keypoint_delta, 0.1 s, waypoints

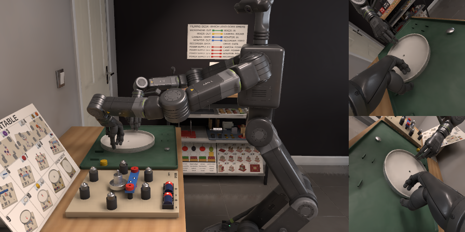R -185 479 1432, 0 100 0, -24 0 -97, 32, tips 15 23 124, 24 71 125, 6 70 125, -10 40 66, -21 39 60. L -245 478 1190, 1 100 0, -24 0 -97, 32, tips 15 -23 125, 24 -70 125, 7 -70 125, -10 -40 66, -21 -39 60. Base. Camera 524, 0 28 96, 100 -1 0

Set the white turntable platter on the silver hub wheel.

R500505500499499496502499504t500500500i500500500m500500500r500500500l500500500 L499505501501499506498499498t500500500i500501500m500500500r500500501l500499500 B500500500
